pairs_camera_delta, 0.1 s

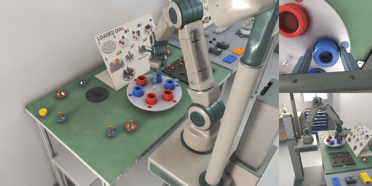R 92 -85 1359, 0 76 64, 35 -60 71, 57. Base. Camera 885, 0 -76 -64

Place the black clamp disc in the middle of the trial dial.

position x=+1 y=-9 z=-7 | base forward=+0 left=+0 turn_left=+0.0
